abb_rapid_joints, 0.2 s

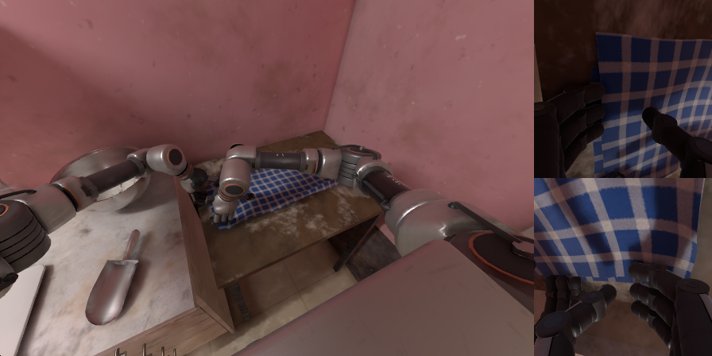R joints 64 30 -76 100 -122 71 70, 541 -30 34, 29 30 -91, -96 8 -28, 13, tips 0 -16 145, 23 15 146, 0 15 146, -23 15 147. L joints 79 12 -99 56 -74 57 -51, 645 -33 28, 2 -40 -92, 3 -91 40, 39, tips 0 29 145, 23 -27 146, 0 -27 146, -23 -27 146. Torso joints 711. Base. Head -24 46. Camera 122 -33 602, 64 -28 -72, -41 -91 0
T_ROB_R: MoveAbsJ [63.6,29.6,-76.2,100.2,-121.8,71.1,70.5], vmax, fine, tool0;
T_ROB_R: g_MoveTo 13.0;
T_ROB_R: Set_thumb [0.0,-16.0,144.6];
T_ROB_R: Set_index [23.0,14.8,146.2];
T_ROB_R: Set_middle [0.0,14.7,146.4];
T_ROB_R: Set_ring [-23.0,14.8,146.7];
T_ROB_L: MoveAbsJ [78.9,12.3,-99.5,55.9,-73.9,57.4,-50.9], vmax, fine, tool0;
T_ROB_L: g_MoveTo 38.6;
T_ROB_L: Set_thumb [0.0,29.4,145.1];
T_ROB_L: Set_index [23.0,-27.2,146.2];
T_ROB_L: Set_middle [0.0,-26.8,146.4];
T_ROB_L: Set_ring [-23.0,-26.9,146.1];
Set_torso [710.9];
Set_base [0.0,0.0,0.0];
Set_head [-24.1,45.9];

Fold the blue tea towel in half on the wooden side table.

T_ROB_R: MoveAbsJ [63.5,29.6,-76.2,99.9,-121.8,70.8,70.2], vmax, fine, tool0;
T_ROB_R: g_MoveTo 13.5;
T_ROB_R: Set_thumb [0.0,-16.4,144.7];
T_ROB_R: Set_index [23.0,15.1,146.3];
T_ROB_R: Set_middle [0.0,15.0,146.5];
T_ROB_R: Set_ring [-23.0,14.7,146.8];
T_ROB_L: MoveAbsJ [78.6,12.2,-99.5,55.5,-73.8,57.3,-51.2], vmax, fine, tool0;
T_ROB_L: g_MoveTo 41.0;
T_ROB_L: Set_thumb [0.0,29.4,145.5];
T_ROB_L: Set_index [23.0,-28.7,147.2];
T_ROB_L: Set_middle [0.0,-29.0,147.3];
T_ROB_L: Set_ring [-23.0,-28.2,146.5];
Set_base [0.0,0.2,0.0];
Set_head [-23.9,45.8];
